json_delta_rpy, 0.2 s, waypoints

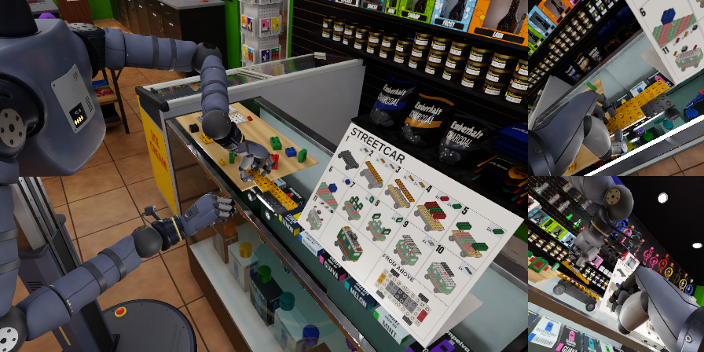R 452 -52 73, 78 37 -50, 45 22 86, 0, tips 21 44 80, 18 47 124, 6 43 74, -10 40 66, -22 39 60. L 513 96 69, 1 -1 -100, -86 -51 0, 15, tips 17 -25 107, 17 -67 108, 6 -44 69, -9 -41 61, -21 -40 55. Base. Camera 511 -748 674, 2 82 -58, 100 -3 0

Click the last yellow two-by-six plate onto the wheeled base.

{"right": {"position": {"x": -0.3, "y": 1.0, "z": 0.3}, "thumb": {"thumb_x": 0.2, "thumb_y": 0.8, "thumb_z": -0.4}, "index": {"index_x": -0.3, "index_y": 0.2, "index_z": 0.0}, "middle": {"middle_x": 0.0, "middle_y": 0.0, "middle_z": -0.1}, "ring": {"ring_x": -0.1, "ring_y": 0.1, "ring_z": -0.3}, "little": {"little_x": 0.1, "little_y": 0.0, "little_z": -0.1}}, "left": {"position": {"x": 1.6, "y": -7.5, "z": -19.0}, "rotation": {"roll": -0.1, "pitch": -0.2, "yaw": 0.5}, "grip": 0.13, "thumb": {"thumb_x": -0.3, "thumb_y": -1.7, "thumb_z": -1.1}, "index": {"index_x": 0.4, "index_y": 3.5, "index_z": -1.3}, "middle": {"middle_x": 0.0, "middle_y": 0.0, "middle_z": -0.1}, "ring": {"ring_x": -0.1, "ring_y": -0.1, "ring_z": -0.1}, "little": {"little_x": 0.6, "little_y": -0.2, "little_z": 0.7}}, "base": {"forward": 0.1, "left": 0.0, "turn_left": 0.0}}
